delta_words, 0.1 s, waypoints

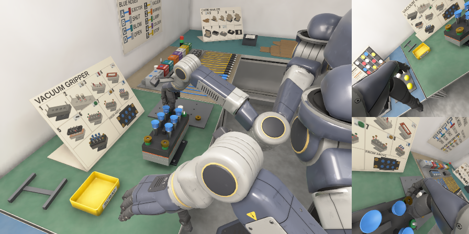R -24 475 747, 0 100 1, -42 0 91, 19, tips 15 29 124, 24 62 125, 6 63 125, -10 41 64, -21 39 58. L -30 411 248, 0 100 0, 92 0 -40, 96, tips 15 12 123, 21 -106 124, 4 -106 125, -13 -107 122, -28 -104 102. Base. Camera 1411, 0 57 82, 100 0 0

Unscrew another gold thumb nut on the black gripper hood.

R down 1 ccw 14 close 15t501512497i499493498m500495498r500500497l501500497 L right 0 tipaway 0 B501501500
